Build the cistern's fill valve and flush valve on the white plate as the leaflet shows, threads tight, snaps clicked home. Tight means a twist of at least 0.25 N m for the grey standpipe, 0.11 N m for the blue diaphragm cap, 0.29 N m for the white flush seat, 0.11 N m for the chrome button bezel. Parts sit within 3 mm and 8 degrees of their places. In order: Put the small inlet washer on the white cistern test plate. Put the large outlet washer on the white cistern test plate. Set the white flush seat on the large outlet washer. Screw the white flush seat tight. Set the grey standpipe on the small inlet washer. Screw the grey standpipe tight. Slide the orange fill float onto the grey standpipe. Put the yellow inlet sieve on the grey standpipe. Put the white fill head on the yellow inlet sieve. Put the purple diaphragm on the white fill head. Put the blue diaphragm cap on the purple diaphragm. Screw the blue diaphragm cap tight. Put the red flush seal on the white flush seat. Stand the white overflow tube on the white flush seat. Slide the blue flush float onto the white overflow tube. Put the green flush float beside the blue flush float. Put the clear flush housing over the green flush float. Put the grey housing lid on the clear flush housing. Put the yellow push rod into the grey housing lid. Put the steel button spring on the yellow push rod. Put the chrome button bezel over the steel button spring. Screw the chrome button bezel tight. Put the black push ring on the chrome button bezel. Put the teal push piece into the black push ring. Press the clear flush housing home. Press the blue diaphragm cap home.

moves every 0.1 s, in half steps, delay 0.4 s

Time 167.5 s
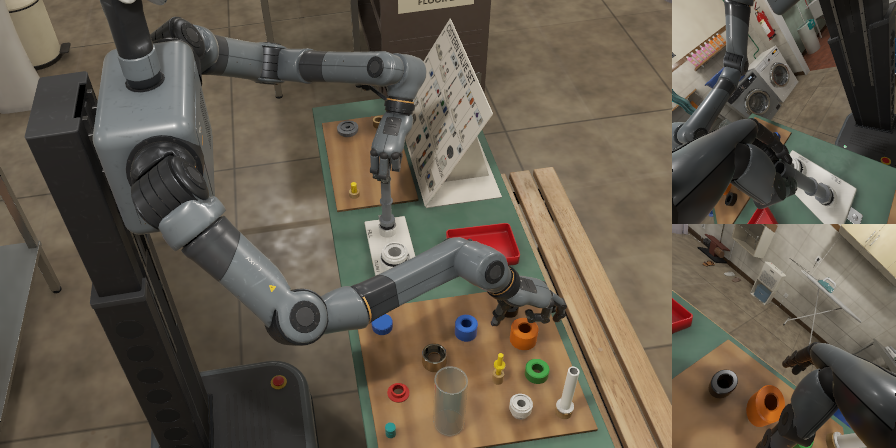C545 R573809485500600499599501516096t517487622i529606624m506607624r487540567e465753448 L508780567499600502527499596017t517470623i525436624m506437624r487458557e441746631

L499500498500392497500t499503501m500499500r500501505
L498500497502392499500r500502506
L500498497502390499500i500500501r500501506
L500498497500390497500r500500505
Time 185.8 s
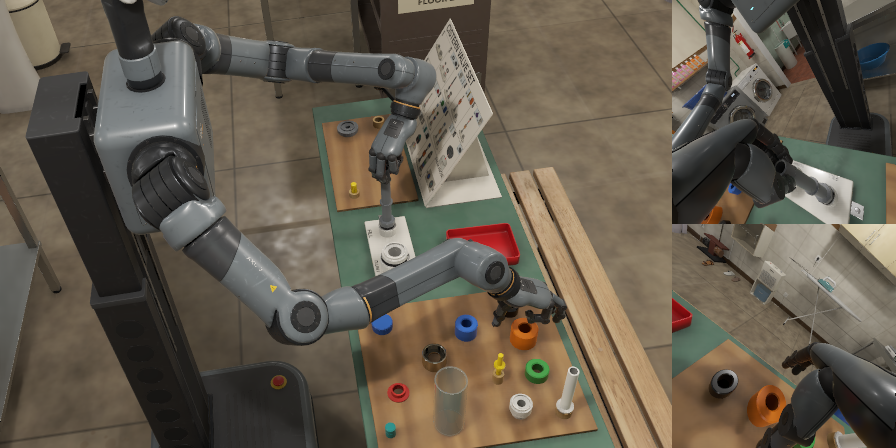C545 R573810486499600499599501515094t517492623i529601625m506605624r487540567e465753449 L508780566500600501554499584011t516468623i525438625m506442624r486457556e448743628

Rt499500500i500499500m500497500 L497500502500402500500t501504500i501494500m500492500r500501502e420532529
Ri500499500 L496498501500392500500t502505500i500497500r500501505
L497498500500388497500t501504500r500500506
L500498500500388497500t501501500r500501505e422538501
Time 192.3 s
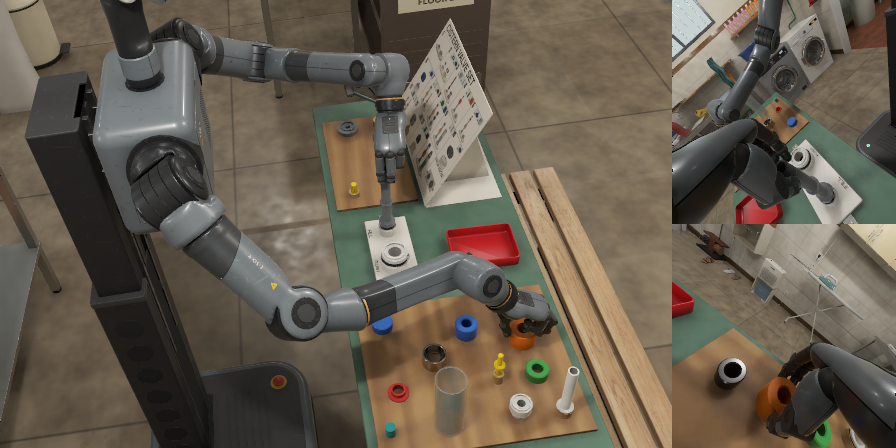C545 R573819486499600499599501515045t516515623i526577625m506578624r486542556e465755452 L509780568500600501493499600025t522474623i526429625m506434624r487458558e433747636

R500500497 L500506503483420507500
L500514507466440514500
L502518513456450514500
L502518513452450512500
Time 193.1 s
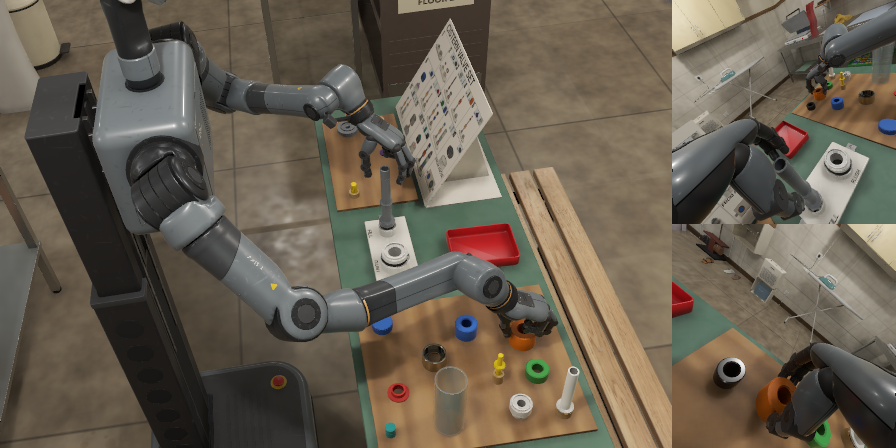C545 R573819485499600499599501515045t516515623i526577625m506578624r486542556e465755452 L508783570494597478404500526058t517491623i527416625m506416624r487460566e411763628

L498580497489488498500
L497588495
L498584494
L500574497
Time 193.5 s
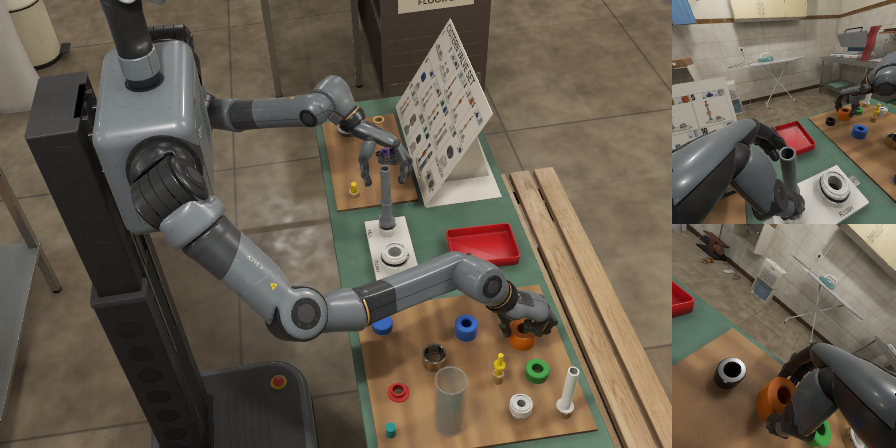C545 R573819485499600499599501515045t516515623i526577625m506578624r486542556e465755452 L508789571503584446400499493058t517491623i527416625m506416624r487460566e397769618

L502558499
L502540499
Rt503520497r500501500 L500528500
L500520500
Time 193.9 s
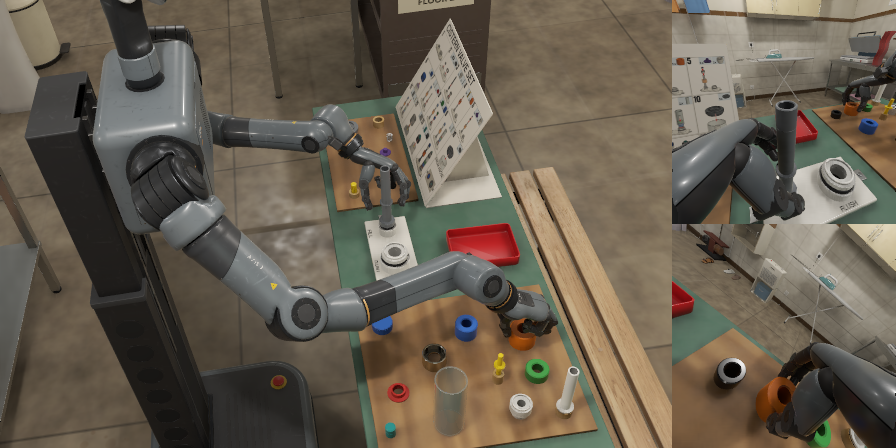C545 R573819485499600499599501515045t516515623i526577625m506578624r486542556e465755452 L508806570506581442401499488058t517491623i527416625m506416624r487460566e391771613

L499512498
hold
hold
hold
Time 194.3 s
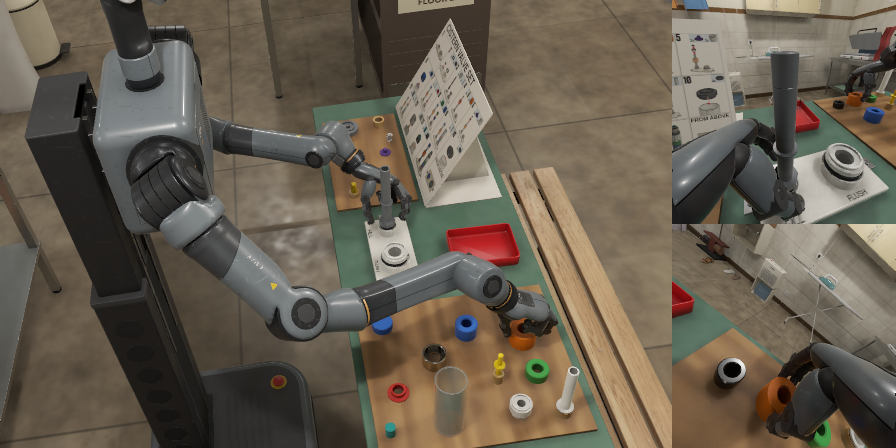C545 R573819485499600499599501515045t516515623i526577625m506578624r486542556e465755452 L508816569506581442401500488058t517491623i527416625m506416624r487460566e391772611

L501500502500502500500t500493500i500505500m500505500
Lt500487500i499511500m500511500
L501500502500502500500t500487500i499511500m500512500
L501500502500502500500t500489500i499512500m500512500
L500500500500502500500t500491500i499506499m500511500
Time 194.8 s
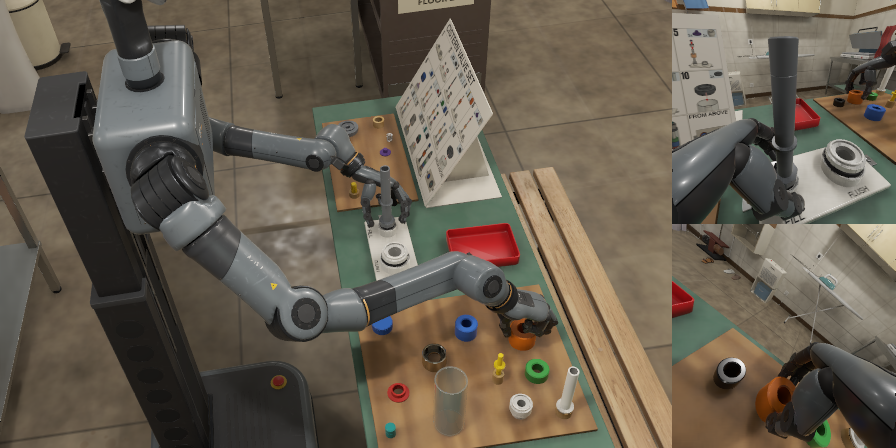C545 R573819485499600499599501515045t517515624i526578625m506578624r486543556e465755452 L508818569506582442401500488058t517491623i527416625m506416624r487460566e392772611

L500498500500502500500t500503500i499506500m500499500
L500498500500502500500t500494499i500505499m500503499
L498498501500502500500t502478494i499512497m500510496r500500498
L498498501500504500500t503464487i499517494m500517493r500500497
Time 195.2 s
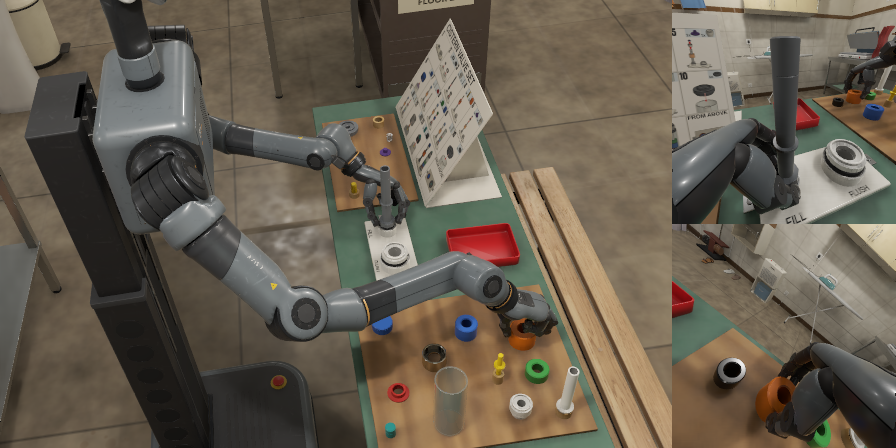C545 R573819485499600499599501515045t517515624i526578625m506578624r486543556e465755452 L508818569505582442401500490034t517479624i526428625m506428624r487460566e392772612

Lt503470490i499515495m500514495
L500498500500506500500t503468488i499518495m500516494r500500497
L501498502500510500500t504464486i498519494m500518493r500500497
L501498502500520500500t504463484i498520493m500519492
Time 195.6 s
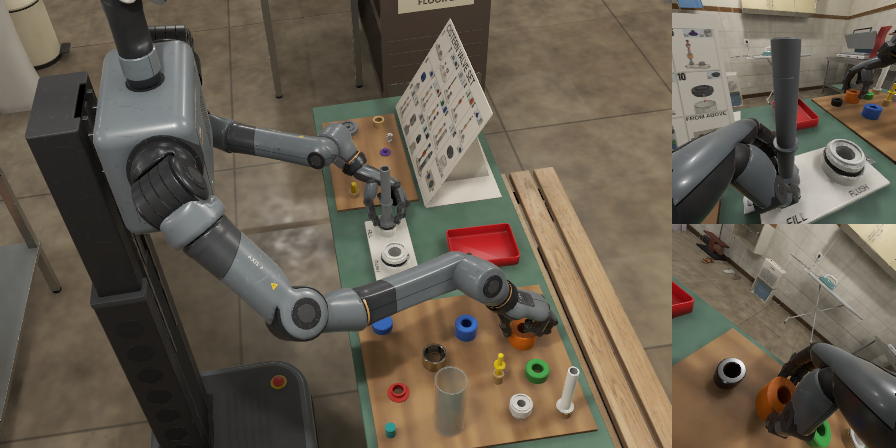C545 R573819485499600499599501515045t517515624i526578625m506578624r486543556e465755452 L508818570504582442400500492030t517477624i526430625m506430624r487459565e393771614

L501498502500530500500r500500497e537480545
L503498500498534501500t502463484m500518493
L500498500498534501500r500499497
L500498500500536503500
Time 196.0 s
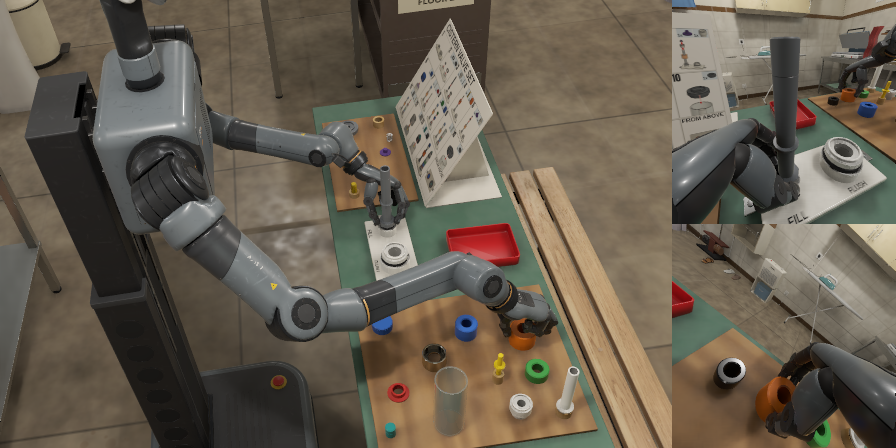C545 R573819485499600499599501515045t517515624i526578625m506578624r486543556e465755452 L508818570501582442400500498030t518476624i526431625m506430624r487459562e396769618

L499498498500534503500
Rt501520496 L497498500500524503500t499461484m500515496r500499498
hold
hold
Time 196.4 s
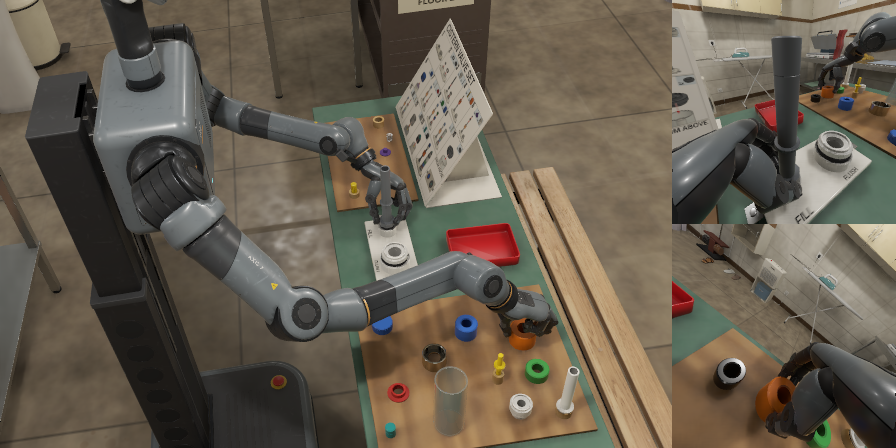C545 R573819485499600499599501515045t517515624i526578625m506578624r486543556e465755452 L509818570491582443401501517029t521477624i526431624m506431623r487459559e402766624

R498480501 Lt498470490i499515496m500510498
R496460505500498500500 Lt498489498i500505499m500504499
R490442517500494500500 Lt500501500i500499500m500499500r500500501
R477434531500492500500e496490473 Lt500501500i500499500
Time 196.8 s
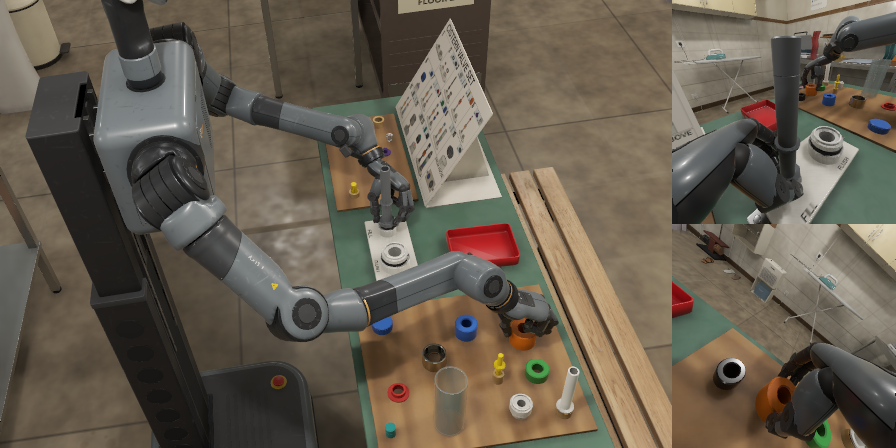C545 R573819485499600499599501515045t517516623i526578625m506578624r486543556e465755452 L509818570483582446405501531029t522478624i526431624m506432622r487458557e408763628

R460428548500488500500 Lt500502500i500499500m500499500
R446432560500486500500 Lt500502500i500499500m500499500
R441438569501486502500 Lt499506499i500496499m500495500r500501501
R437446574501486502500 L498498501t497510499i501488499m500486501r500501505
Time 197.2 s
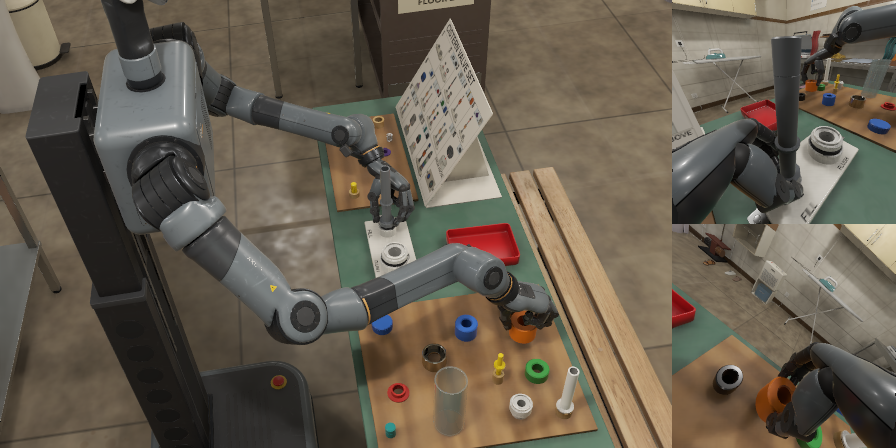C545 R572810488500600499598501518045t516516623i526578625m506578624r486543556e464754448 L509818570482582446405500532032t522479624i526429625m506431622r486458557e408763628

R438452578500486500500 L505492514t496510500i501485500m500480502r500502506
R439454580498486501500 L511484529i501491501m500487502r500502506
R439456580500486503500 L512478545t498503500i500498501m500497501r500501505
R440458581501486502500 L509474555502498499500t499500500i500502500m500505500
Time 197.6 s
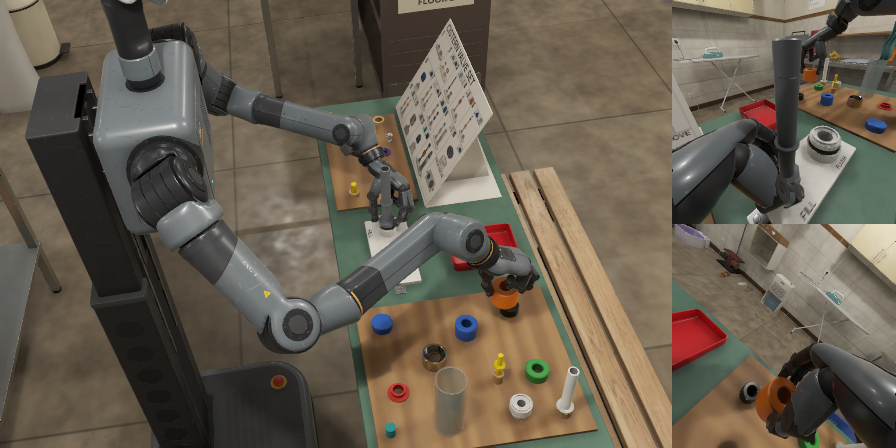C545 R561796501500600499596500527045t516516623i526578625m506578624r486543556e461754444 L508817569480582446406499533040t521483624i526426624m506427623r487458558e409763628

R437458581501486502500 L483472563517486496500i500502500
R436456579500486500500 L454474567536474492500t499500500
R435452578500486500500 L434474563545466491500r500500501
R434452576500488500500e520496532 L429476559548464491500
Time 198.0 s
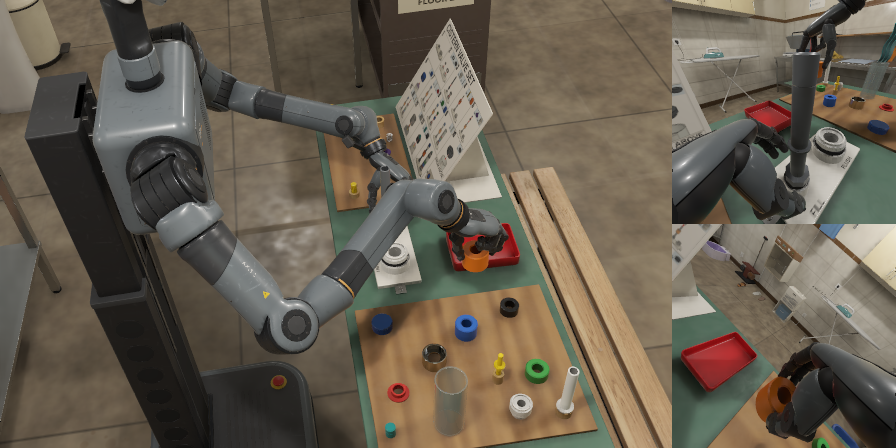C545 R548786518500600499593500537045t516516623i526578625m506578624r486543556e461756447 L511814577481582446406499533061t518491624i527415625m506412625r487460565e409760632

R435452578500486500500 L433484557548466496500
R437454581501486502500 L441494551546468499500
R439456580500486503500 L456508538537472501500
R439456580498486501500 L472518522528480502500
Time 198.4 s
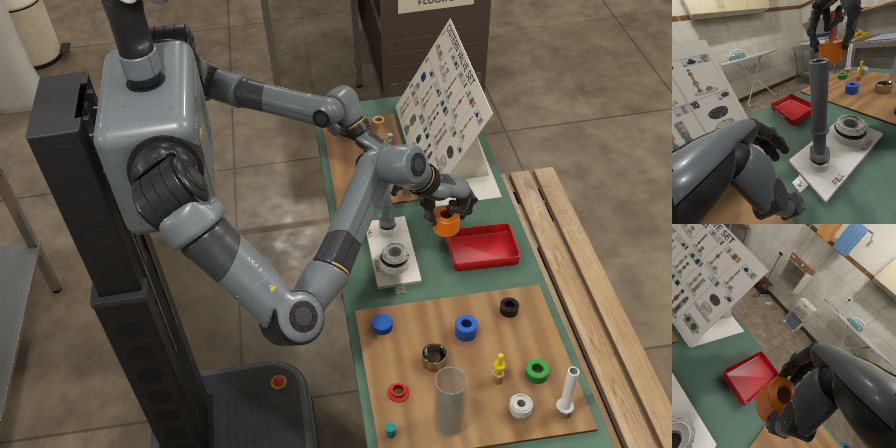C545 R534777535500600499589500546045t516516623i526578625m506578624r486543556e464757453 L501808592494594466401499514058t517491624i527416625m506416624r487460566e390756635

R438462578500486500500 L485514510516490501500
R438472575501488502500 L495506503
R453490558501490502500
R472506540500492500500
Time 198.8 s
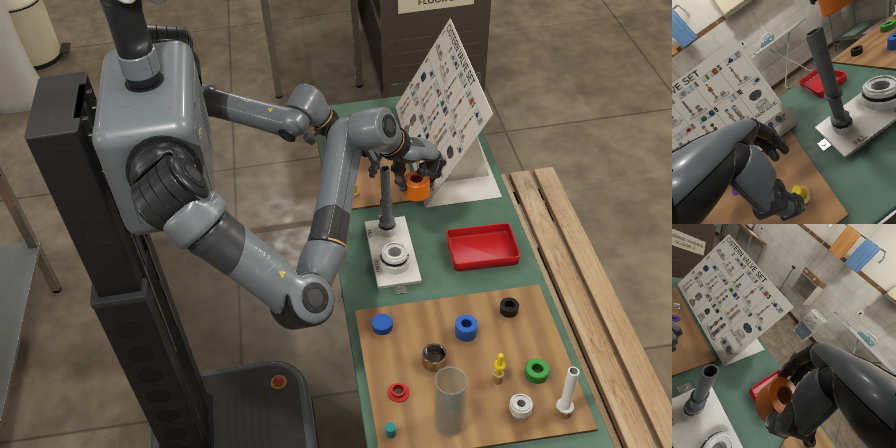C545 R520767552500600498584501555045t516516623i526578625m506578624r486543556e469756464 L490808603500600495400499491058t517491624i527416625m506416624r487460567e379758629

R487510519
hold
hold
hold
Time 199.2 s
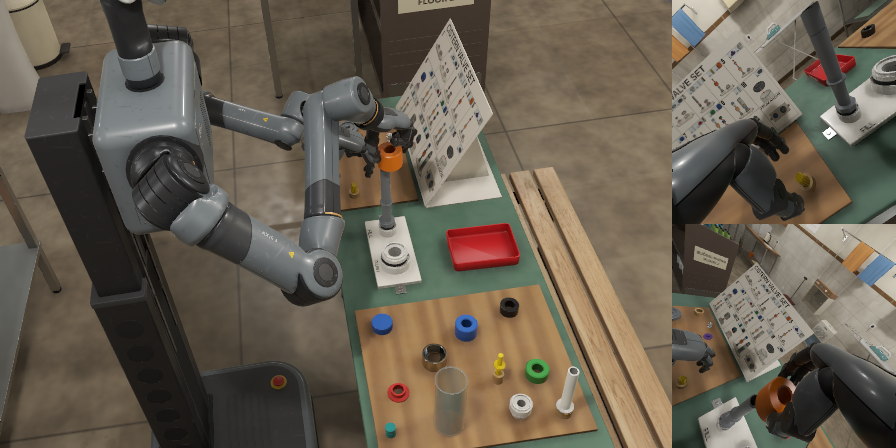C545 R510762566500600499579501561045t516516623i526578625m506578624r486543556e471755472 L489809604499600499401499489058t517491624i527416625m506416624r487460567e378759629

R498510501 L498522497t500498500i500503500m500503500
R497520502501500502500 L497540495500498500500t500492500i499508500m500508500
R498524501 L496542498t500488500i499511500m500511500
R497520500 L497532500t500496500i500502500m500502500
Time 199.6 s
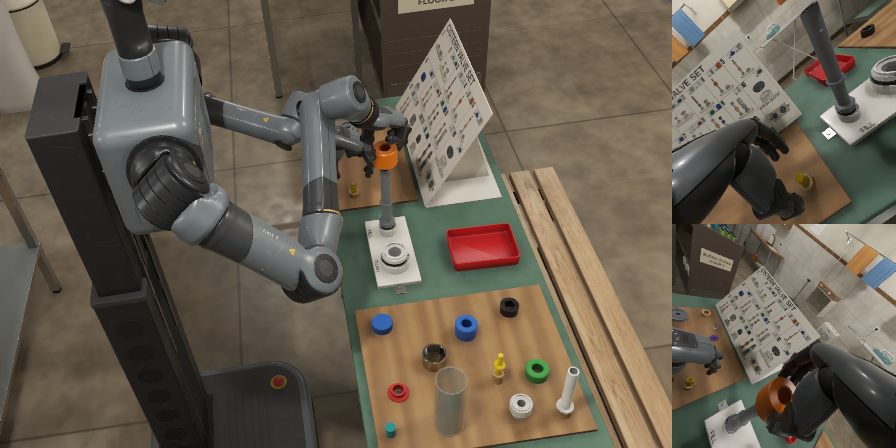C545 R508763568500600499578501562045t516516623i526578625m506578624r486543556e471755474 L489809604499600499401499489058t517491624i527416625m506416624r487460567e378759629

R498516501 L498518501t501483497i499508499m500508498r500499498
R500512500 Lt500499500i500503500m500503500r500499500
R500508500 L500500500i500501500m500501500
Lt501490498i499507499m500506499r500500499
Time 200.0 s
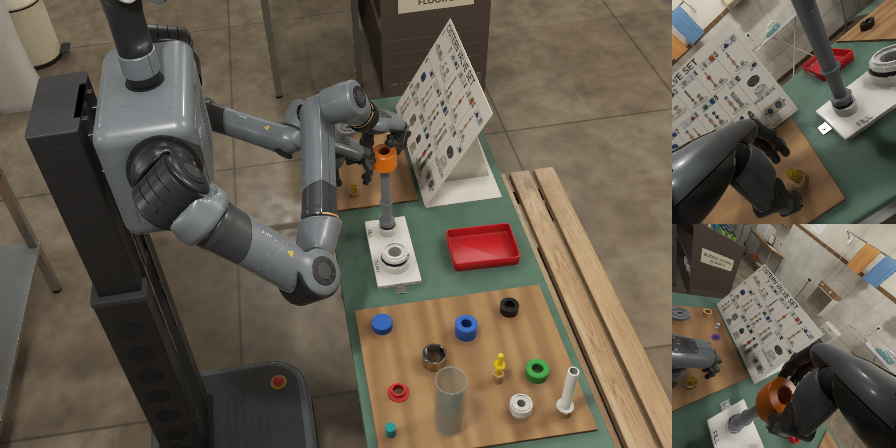C545 R507767569499600499578501562045t516516623i526578625m506578624r486543556e469756473 L488816604499600499401499488045t517485624i526423625m506423625r487460567e378760626

Lt500501500i500501500m500500501r500501500
hold
Lm500497501
Li500498500m500499500
